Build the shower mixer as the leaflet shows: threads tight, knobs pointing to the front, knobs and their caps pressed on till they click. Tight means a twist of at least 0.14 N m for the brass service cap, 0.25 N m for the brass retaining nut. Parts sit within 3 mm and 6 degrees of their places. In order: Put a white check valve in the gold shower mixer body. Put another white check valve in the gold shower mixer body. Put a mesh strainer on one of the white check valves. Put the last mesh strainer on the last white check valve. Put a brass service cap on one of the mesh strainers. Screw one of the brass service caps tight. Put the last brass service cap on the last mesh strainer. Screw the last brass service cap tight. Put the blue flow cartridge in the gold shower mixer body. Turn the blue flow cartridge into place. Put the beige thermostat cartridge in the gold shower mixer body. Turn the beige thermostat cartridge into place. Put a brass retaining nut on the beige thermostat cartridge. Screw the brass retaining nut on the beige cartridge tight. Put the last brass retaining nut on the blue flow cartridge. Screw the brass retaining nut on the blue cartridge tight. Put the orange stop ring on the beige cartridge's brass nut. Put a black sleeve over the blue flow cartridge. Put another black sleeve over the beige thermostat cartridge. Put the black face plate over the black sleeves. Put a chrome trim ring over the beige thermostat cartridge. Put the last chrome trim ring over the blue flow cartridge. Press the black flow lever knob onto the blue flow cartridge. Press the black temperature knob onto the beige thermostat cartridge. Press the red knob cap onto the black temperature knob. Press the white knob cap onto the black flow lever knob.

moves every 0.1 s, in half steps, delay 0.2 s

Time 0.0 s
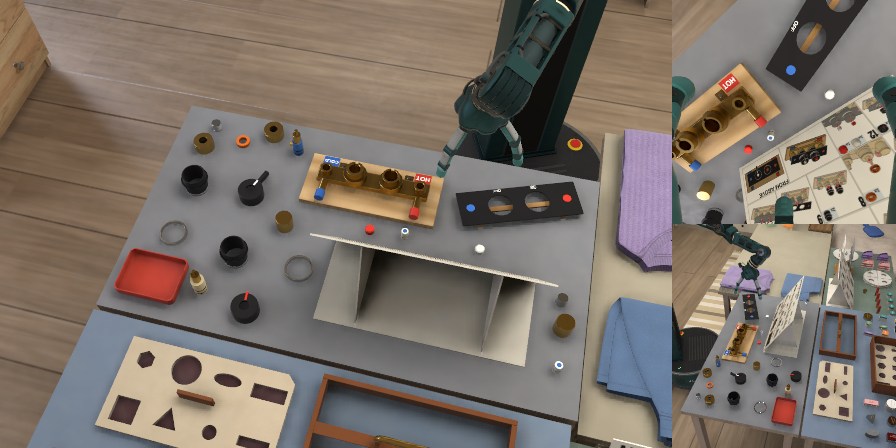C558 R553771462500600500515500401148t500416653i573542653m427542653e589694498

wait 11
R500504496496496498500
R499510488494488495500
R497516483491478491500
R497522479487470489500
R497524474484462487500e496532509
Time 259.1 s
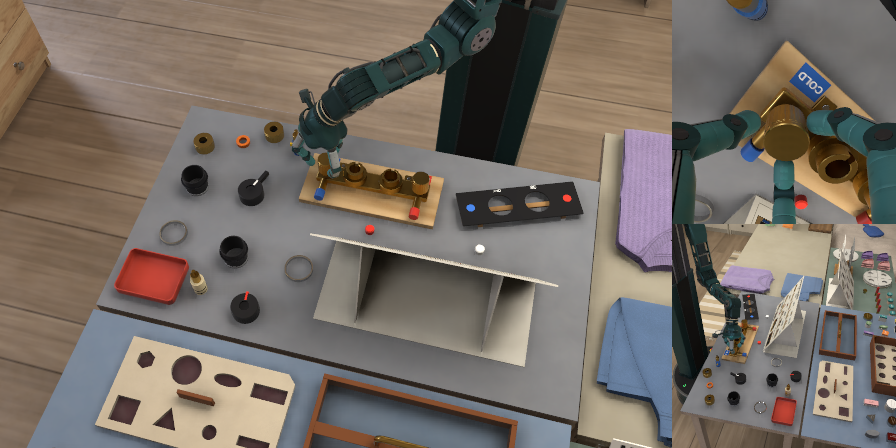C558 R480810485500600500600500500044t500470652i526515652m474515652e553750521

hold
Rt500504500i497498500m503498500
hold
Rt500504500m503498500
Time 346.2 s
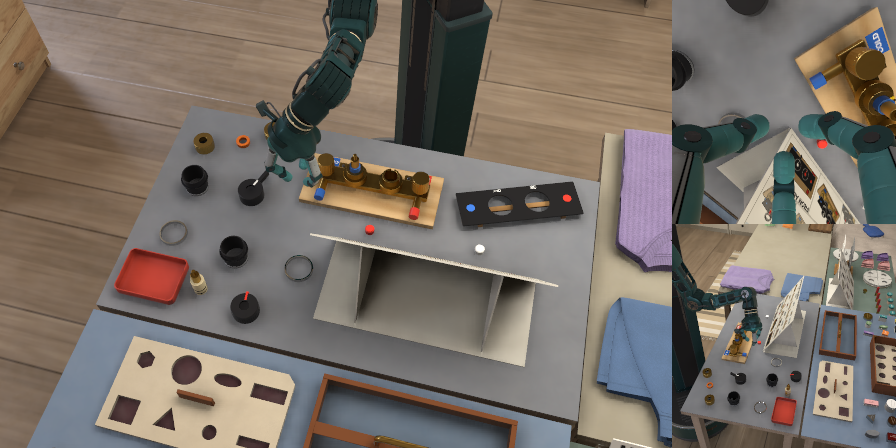C558 R468786460501600500597499523029t500477652i520511652m480511652e496746527

R475498519500508500500 B504501521
R474500521500508500500 B504501520
R476500521500508500500 B504501520
R479500521500508500500 B504501520
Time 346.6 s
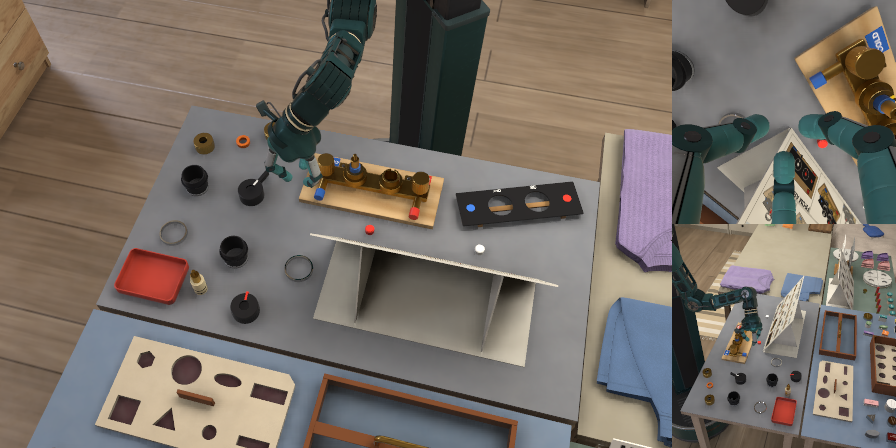C558 R468786460501600500597499523029t500477652i520511652m480511652e496746526

R479500519502508501500 B503501519
R479500516502508501500 B503501518
R479500514499508502500 B503501518
R481500515499508502500 B503501517
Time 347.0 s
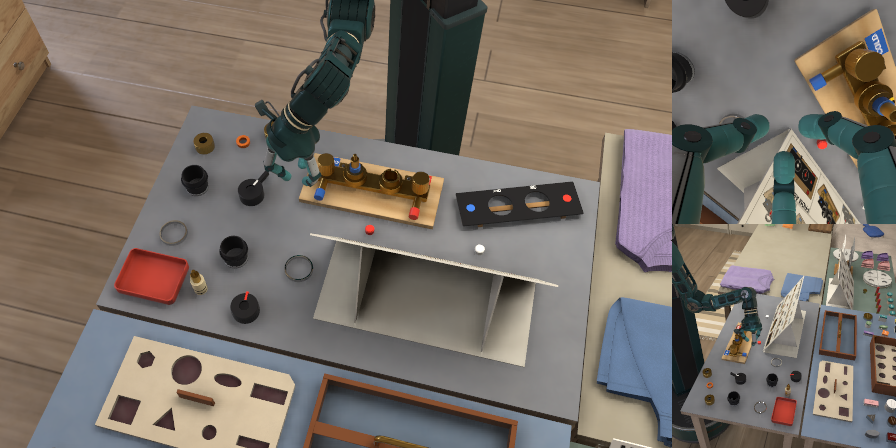C558 R468786460501600500597499522029t500477652i520511652m480511652e495747526

R480500517500508500500 B503501516
R480500517500506500500 B503501516
R481500515500506500500 B503501515
R484500514500506500500 B502501514
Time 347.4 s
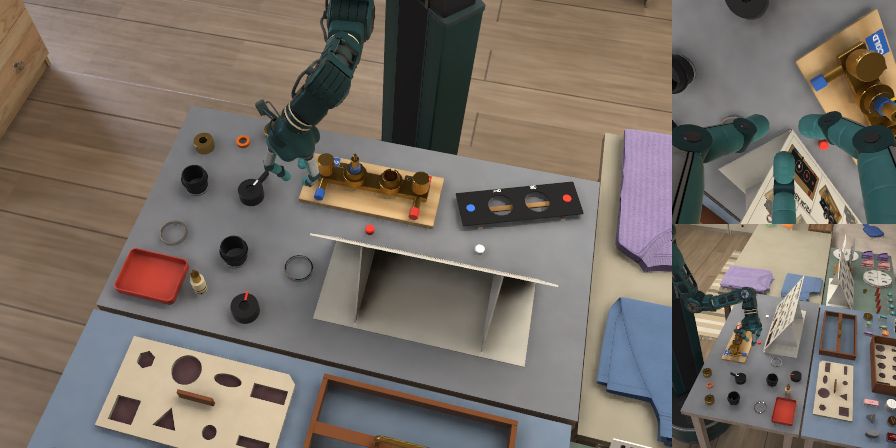C558 R468786460500600500598500522029t500477652i520511652m480511652e495747526

R483500512500506500500 B502501513
R485500513500506500500 B502501513
R486500511500506500500 B502501512
R486500511502506501500 B502501511
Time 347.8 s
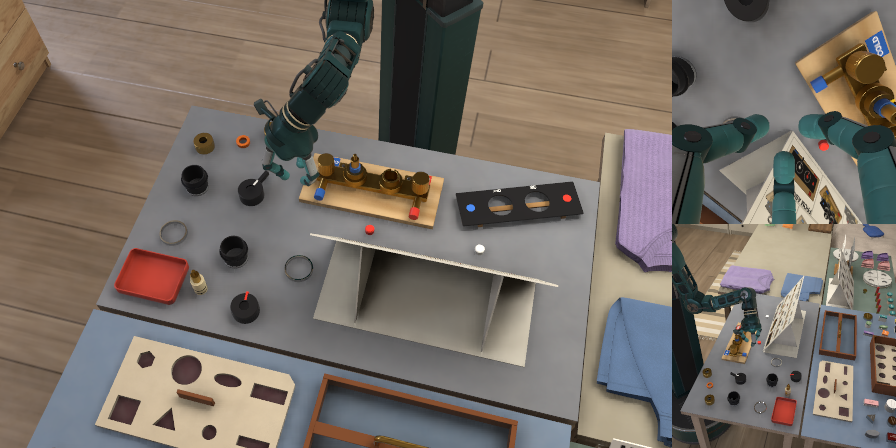C558 R467786460501600500598499521029t500477652i520511652m480511652e494748526

R487500512502504501500 B502501510
R488500510500504500500 B502501509
R488500510500504500500 B501501508
R489500508500504500500 B501501508
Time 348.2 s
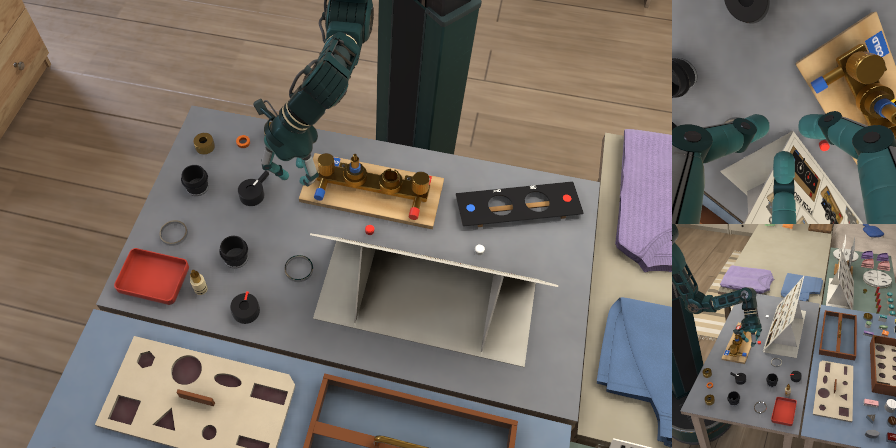C558 R467786461500600501598499521029t500477652i520511652m480511652e494748526

R491500509500504500500 B501501507
R493498505 B501501506
R491500504500502500500 B501501505
R491500504500502500500 B501501504
